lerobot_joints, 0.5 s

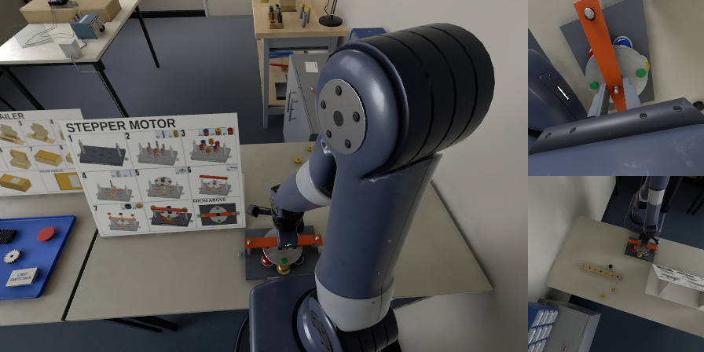R joints -20 23 132 0 26 -70, 276 78 102, -1 -1 -100, 100 0 -1, 26. Torso joints 590. Base. Head -3 53. Camera 15 149 758, 60 -4 -80, -6 -100 0
{"j1.pos": -19.9, "j2.pos": 23.0, "j3.pos": 131.7, "j4.pos": -0.4, "j5.pos": 25.9, "j6.pos": -69.7, "grip.pos": 23, "t1.pos": 590.4, "forward.pos": 0.0, "left.pos": 0.0, "turn_left.pos": 0.0, "pan.pos": -3.5, "tilt.pos": 52.9}

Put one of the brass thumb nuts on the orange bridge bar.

{"j1.pos": -19.9, "j2.pos": 20.6, "j3.pos": 131.3, "j4.pos": -0.4, "j5.pos": 28.7, "j6.pos": -69.6, "grip.pos": 37, "t1.pos": 590.5, "forward.pos": 0.0, "left.pos": 0.0, "turn_left.pos": 0.0, "pan.pos": -3.4, "tilt.pos": 52.9}
